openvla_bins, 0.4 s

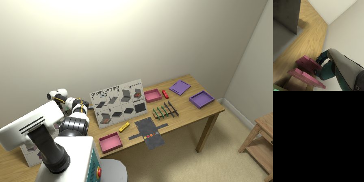R -646 177 1426, -3 62 79, -95 22 -20, 18, tips 15 30 124, 23 63 125, 6 63 125, -10 40 66, -22 39 60. Base. Camera 1981, -2 -72 -69

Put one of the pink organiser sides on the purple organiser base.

128 128 128 128 128 128 4 128 135 128 128 121 129 128 121 129 128 128 128 128 128 128 128 128 128
